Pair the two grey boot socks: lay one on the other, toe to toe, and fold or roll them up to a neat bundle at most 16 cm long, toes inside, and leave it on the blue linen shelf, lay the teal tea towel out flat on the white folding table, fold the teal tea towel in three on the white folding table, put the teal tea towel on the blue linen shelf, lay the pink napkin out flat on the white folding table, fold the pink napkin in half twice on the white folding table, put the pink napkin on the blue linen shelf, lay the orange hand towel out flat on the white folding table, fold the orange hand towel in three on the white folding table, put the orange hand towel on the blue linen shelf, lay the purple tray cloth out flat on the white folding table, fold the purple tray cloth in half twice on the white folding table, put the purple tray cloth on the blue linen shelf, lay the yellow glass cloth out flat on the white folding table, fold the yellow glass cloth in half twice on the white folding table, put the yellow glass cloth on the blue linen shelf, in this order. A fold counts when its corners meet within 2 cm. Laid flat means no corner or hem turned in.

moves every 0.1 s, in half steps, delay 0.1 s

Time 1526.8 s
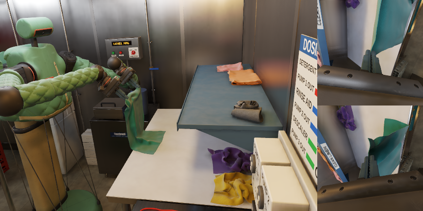C520 R448607589569572495428569505002e345564484 L460607643565572475433570525002e436631764

hold
hold
hold
hold
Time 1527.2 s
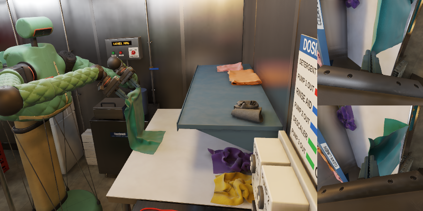C520 R448607589569572495428569505002e346563485 L460607643565572475433570525002e435630765

R503500500 L503500500
R507502498 L507502498
R515504497 L514506496
R522508495 L521508494
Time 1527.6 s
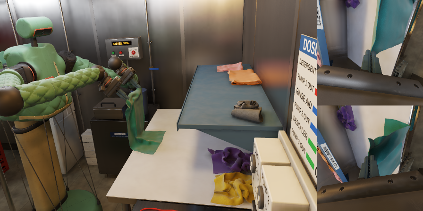C520 R449608589569572495428569505002e346564485 L461608643565572475433569525002e435630764

R528510492500502500500 L526510494
R530512489 L531510495
R529510491 L531510495
R528510492 L528510495
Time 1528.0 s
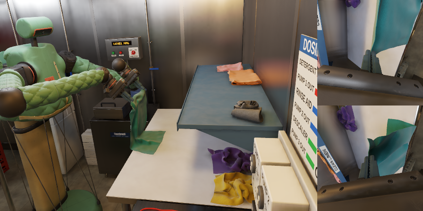C520 R456611587569572494428569506002e348566486 L468611641565572475433569525002e435631764

R526510494 L525512492
R528512492498500499500 L528514492498500499500
R528512492e518508510 L529514493
R529514491500500497500 L529512493
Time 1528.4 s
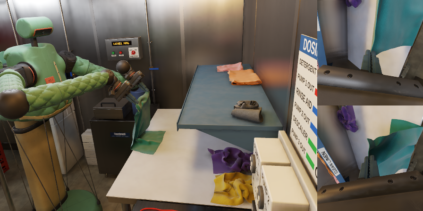C520 R463614585569572494428569506002e350568487 L474614639565572475433570525002e435632764

R528512492 L528512492500500497500
R523514491 L525512492
R523514491 L524514494
R525514492498500499500 L524514494
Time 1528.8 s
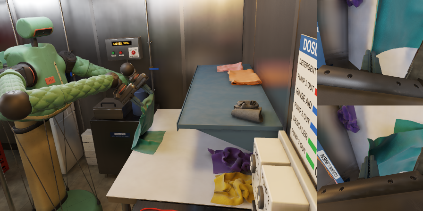C520 R469617582570571494429570506002e352569488 L481617637566571475434571525002e435632764

R526516494 L526516494498500499500
R526520494500500497500e518512510 L529518493
R526522494 L528520495500500497500e498510490
R526522494 L526520494
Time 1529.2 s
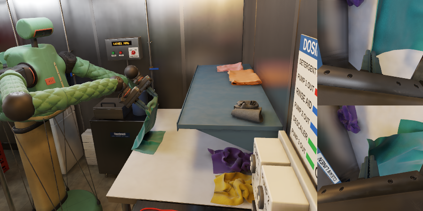C520 R475622581571570494430571505002e354571489 L487622635566570474434571525002e434634763

R526516494 L525516495
R521518494498500499500 L521520494
R515508497 L515512497
R507502501 L510506501
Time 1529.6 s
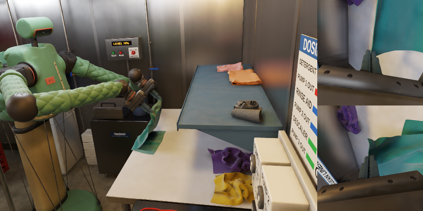C520 R481626579571570494430571505002e356573490 L493626633567570474435572525002e434635762

R502498501 L504500501
hold
hold
hold
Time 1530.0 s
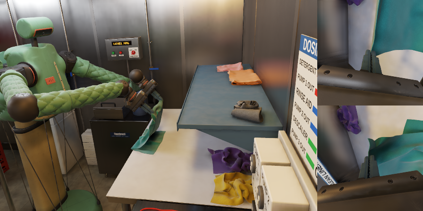C520 R482627579571570494430572505002e357573491 L494627633567570474435572525002e434635762

hold
hold
R498498499
hold
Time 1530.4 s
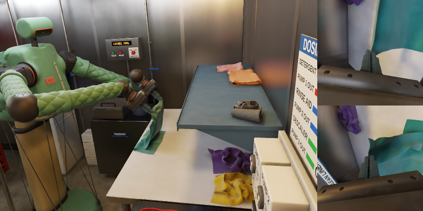C520 R482627579571570494430572505002e357573491 L494627633567570474435572525002e434635762

hold
hold
hold
hold
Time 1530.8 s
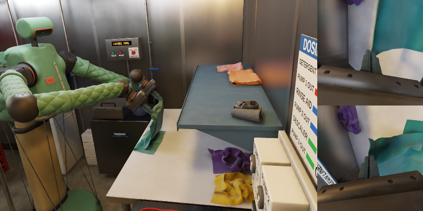C520 R482627579571570494430572505002e357574491 L494627633567570474435572525002e434635762

hold
hold
R496492505 L495492503
R492486506 L492484506
R489476509502500501500 L487472510
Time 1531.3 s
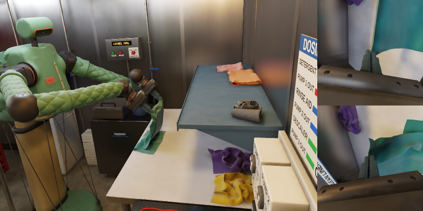C520 R482626579571570494430572505002e357573491 L493626633567570474435572525002e434635762

R487466512 L482464511502500501500
R484456515500500503500 L481454513502498504500
R482448518499500504500 L480446514
R480446517500500506500 L478444513502500504500
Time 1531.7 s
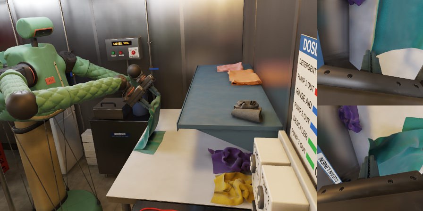C520 R479619581570571494429571506002e357571490 L490618636566571475433570525002e435632762

R479446516500500506500 L477444515502500504500
R477444515500500506500 L477444515502500504500
R474448515500500506500 L474448515502500504500
R475450510500500506500e503474503 L474452512503500505500
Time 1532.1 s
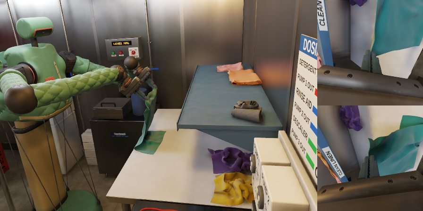C520 R475608585568574495427568506002e357565491 L486607639564573476432568526002e438627762

R475452508500500506500 L477452509503500505500
R475448508500500506500 L472450505502500507500
R472448508500500506500 L468452504502500507500e519462493
R471448507502500507500 L468450507503500505500e525440505
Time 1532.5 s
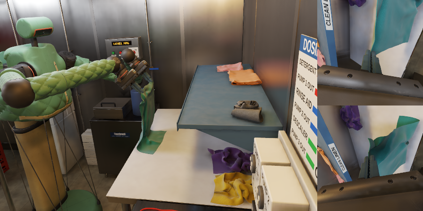C520 R470597586565576495424565506002e356558490 L480597640561576477429565527002e441622760

R471452507501500508500 L467450511502500507500e524432512
R468454507501500508500 L464450509502500507500e521432510
R467452508499500507500 L464450509502500507500e518430507
R465458507501500508500 L467456508503500508500e515432510
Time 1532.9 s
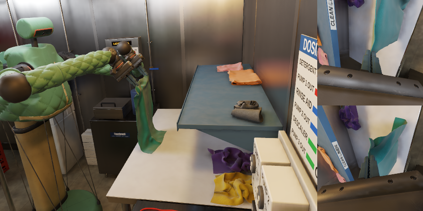C520 R463587587561579496421561507002e354553490 L473587641558579478426562528002e446608762

R465460507501500508500 L468462507502500510500e512436510
R465464507501500508500 L467466508502500510500e509438511
R461470509499500510500 L462472510505500510500e507442514
R454474511501500511500 L456474512504500511500e505440512
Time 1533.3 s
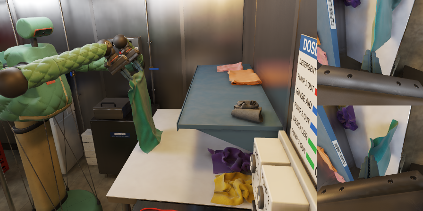C520 R456580589556583496417556507002e352548490 L466580643553583480423556529002e449592765

R448474511502502513500e496486502 L450472512504500511500e504442511
R444476513501500514500 L447472513505500512500e503442508
R446470514501500514500 L447470513504500514500e499436510
R450480512501500514500 L450478512504500514500e498446512
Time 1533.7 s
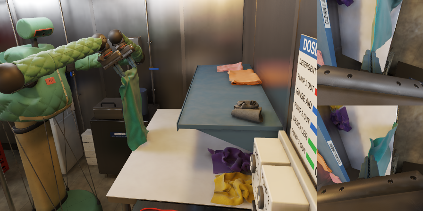C520 R445575591548588497413548507002e349543489 L456574645546587483418549531002e450578767

R457480511501500511500e506498505 L456480512504500511500e497446510
R469490508501500508500e505500504 L467488508503500508500e496462507
R479488506500500506500 L480488504503500505500e498470506
L489496504
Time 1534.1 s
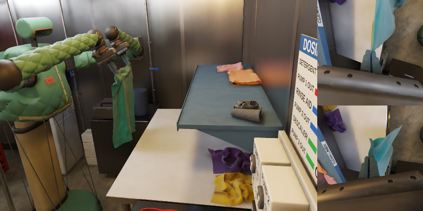C520 R437572593542591497409542508002e348540489 L448571647539591485415542532002e449565770

hold
hold
hold
R496496502
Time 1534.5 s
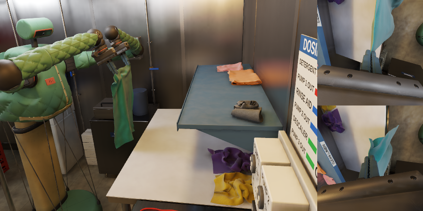C520 R437572593541591497409541508002e348540490 L447571647539591486415541532002e448563771

hold
R496496502
R496496502
hold
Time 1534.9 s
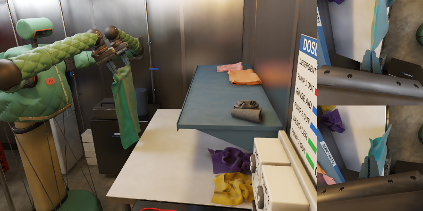C520 R437571593541591497409541508002e348540489 L447571647539591486415541532002e448563771

hold
hold
hold
R496496502
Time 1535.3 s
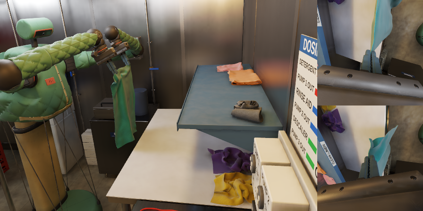C520 R437571593541591497409541508002e348540490 L447571647539591486415541532002e448563771

hold
hold
hold
hold
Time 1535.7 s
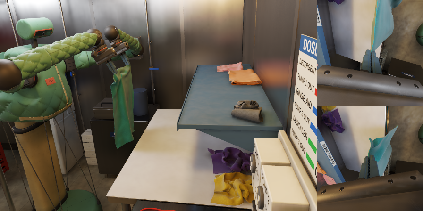C520 R436571593541591497409541508002e348540489 L447571647539591486415541532002e448563771

hold
hold
hold
hold
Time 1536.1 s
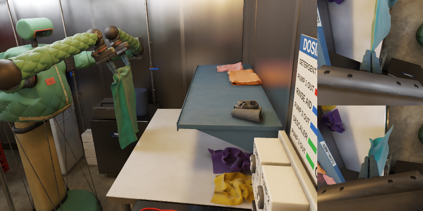C520 R436571593541591497409541508002e348540489 L447571647539591486415541532002e448563771

hold
hold
hold
hold
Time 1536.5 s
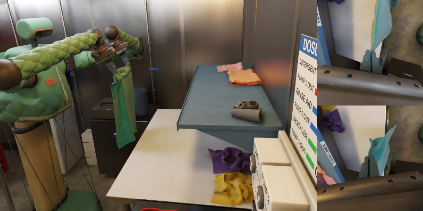C520 R436571593541591497409541508002e348540489 L447571647539591486415541532002e448563771

hold
hold
hold
hold
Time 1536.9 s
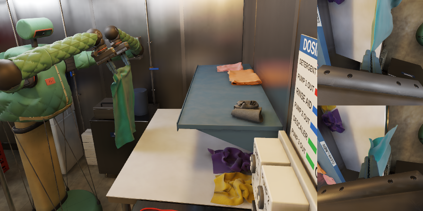C520 R436571593541591497409541508002e348540489 L447571647539591486415541532002e448563771

hold
hold
hold
hold
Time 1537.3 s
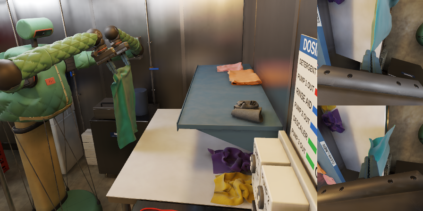C520 R436571593541591497409541508002e348540489 L447571647539591486415541532002e448563771

hold
hold
hold
hold
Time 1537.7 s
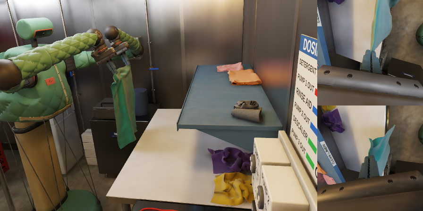C520 R436571593541591497409541508002e348540489 L447571647539591486415541532002e448563771

hold
hold
hold
hold
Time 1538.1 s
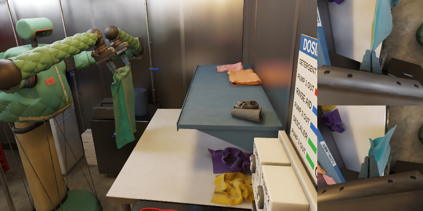C520 R436571593541591497409541508002e348540489 L447571647539591486415541532002e448563771

R496496502 L494498500e500498503
R493498502499500502500 L493498502499500502500e496490507
R487498502 L489498504e495486509
R485498505500500503500 L486502504500502503500e495486509
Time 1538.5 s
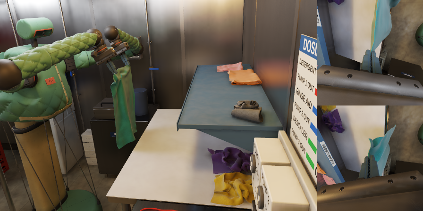C520 R436571593540591497409540507002e348539490 L447571647538591485414541532002e448561772

R482498506500500503500 L480500504e495482509
R482502506500500503500 L480502504502500504500e496484507
R482502506500500503500 L480500504e496484505
R482502506 L480502504e497488503
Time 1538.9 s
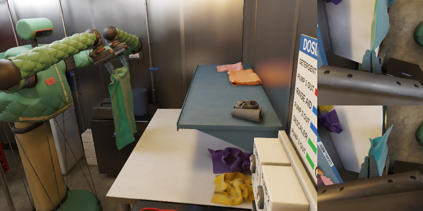C520 R432572594539592497408539507002e347540489 L443572648536592486414539532002e446556774

R482502506500500503500 L482502503500500503500
R483502504499500504500 L483502504
R486502504 L487504502
R490498502 L493500502502500501500
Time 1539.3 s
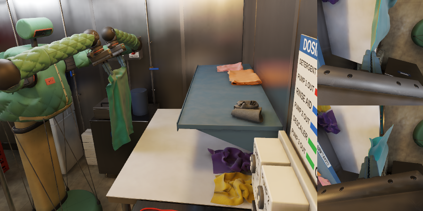C520 R429573595537593497407537507002e347539489 L440573649535592486413538532002e446554775

hold
L496496502
hold
hold
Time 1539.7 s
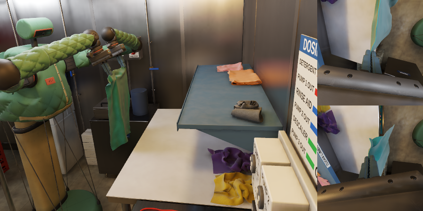C520 R429573595537593497407537507002e347539489 L440573649535593486413537533002e446554775

hold
hold
R499498502
hold
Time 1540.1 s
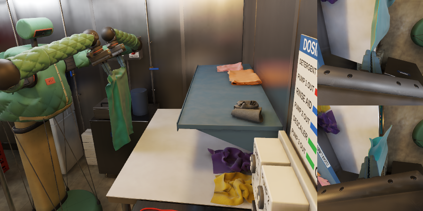C520 R429573595537593497407537507002e347539489 L440573649535593486413537533002e446554775

hold
hold
R496498502 L497498500
R496506502e506516502 L497506500e500512500
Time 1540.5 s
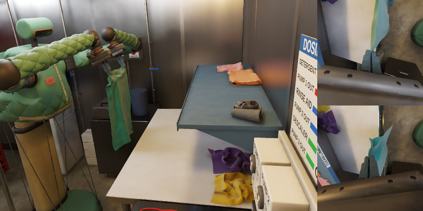C520 R429573595537593497407537507002e347539489 L440573649535593486413537533002e446554775

R497520500e506530502 L496520502e499526502
R499534502e507544501 L497534503e500546500
R499544502e507552501 L499544502e503554500
R499554502e507558501 L498554499e503558500
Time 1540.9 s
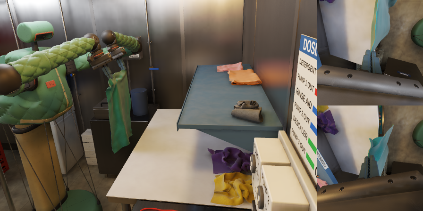C520 R429579595537593497407537507002e347544489 L440579649535593486413537533002e446558775

R497552500e506558500 L497552500e503558500
R496546502e506554500 L496546502e501556498
R496538502e506548502 L496538502e501552498
R496536502e506548502 L496536502e501550498
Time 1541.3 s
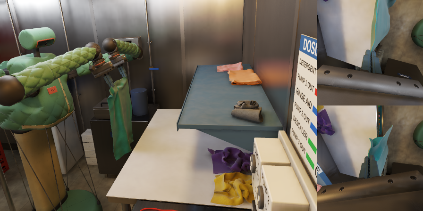C520 R429591595537593497407537507002e347555489 L440591649535593486413537533002e446569775

R497526500e506544502 L497526500e503544497
R499510502 L497512500
hold
hold
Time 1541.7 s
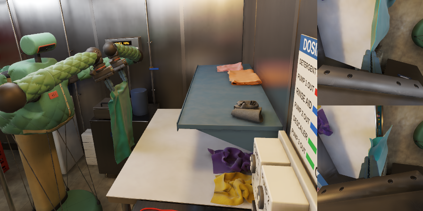C520 R429596595537593497407537507002e347562489 L440596649535593486413537533002e446576775

hold
hold
hold
hold
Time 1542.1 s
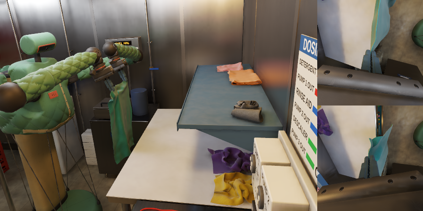C520 R429596595537593497407537507002e347562489 L440596649535593486413537533002e446576775

hold
hold
hold
hold
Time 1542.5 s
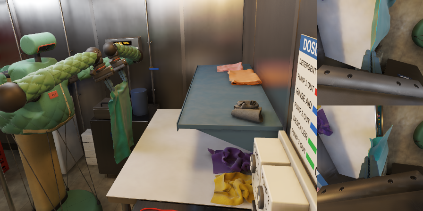C520 R429596595537593497407537507002e347562489 L440596649535593486413537533002e446576775

hold
hold
R500502500 L503502500
R506510500 L507508498
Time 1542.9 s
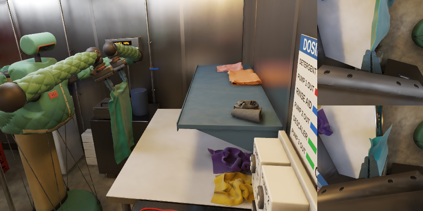C520 R429596595537593497407537507002e347562489 L440596649535593486413537533002e446576775

R513520498501500498500 L514518496
R521528497500500497500 L521526494498500499500
R528536495 L528534495
R529540496500500497500 L531538495500500497500
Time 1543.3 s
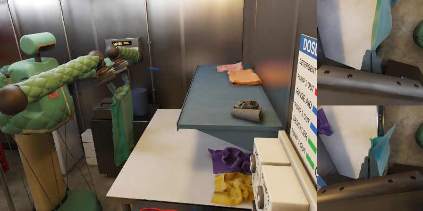C520 R433601594538593497408538507002e348565489 L444601647535593486413538533002e446579775

R531540495 L533542492
R531538495500500497500 L535542490498500496500
R532538493500500497500e516524503 L533542492
R533540492500500497500 L532538493
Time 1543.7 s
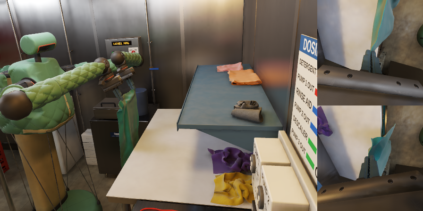C520 R440611593539592497408539507002e351570489 L452611646537592486414540532002e447585775

R533538492500500494500 L533536492498502496500
R533536492 L535534490
R534534494500500497500 L535534490498500496500
R535534493501500496500 L536536491
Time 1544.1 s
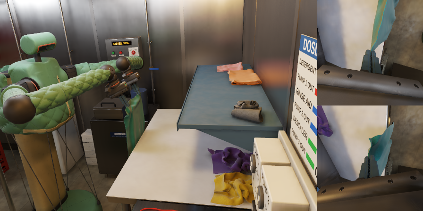C520 R448619591542591497409542507002e353575490 L460619643539591485415542533002e447590776

R536534491500500494500 L535534493498500496500e503520497
R536532491500500494500e518520510 L535530493497500495500
R541530493 L536530494497500495500
R543526492500500494500 L539528494498500496500
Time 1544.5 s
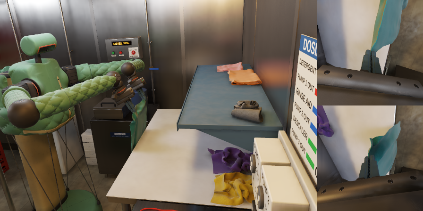C520 R457627589544590497411545507002e355580491 L469627642541590483416545532002e447594776

R542532491500500494500 L541532493498500496500
R540532490500500494500 L542528491500500494500
R538528490500500494500 L539526491500500494500
R538528490500500494500 L539528491497500495500
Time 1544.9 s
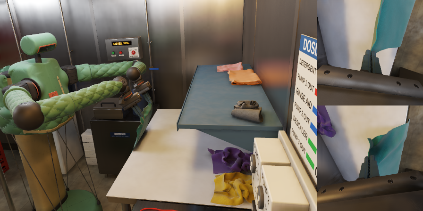C520 R467635587547588496412548507002e359583492 L478634640544588483418547532002e447598775

R540526490500500494500 L539526491497500495500
R543524492500500494500 L542524491497500495500
R543524489500500494500e522516514 L540522487497500495500
R543526487498500493500 L540522487500500494500
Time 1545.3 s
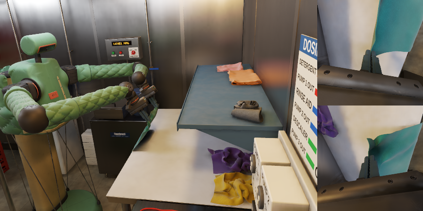C520 R476641585550586496414551507002e362588494 L487641638547586481419551530002e447602773

R542522488498500493500 L542520488498500493500
R542524491500500494500 L545522491498500493500
R545522491500500494500 L548522493498500493500
R543520489501500493500 L546522495
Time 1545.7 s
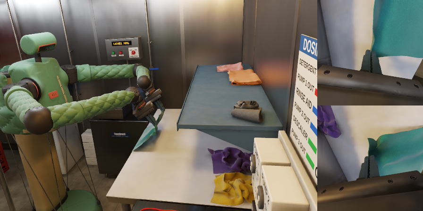C520 R486647582554584496416554506002e365590496 L497646635550584480421554530002e448605771

R545516491501502493500 L548520493497500495500e506512481
R545514491498500493500 L545516491497500495500
R544516488498500493500 L543516489498500493500
R547516488 L546520486
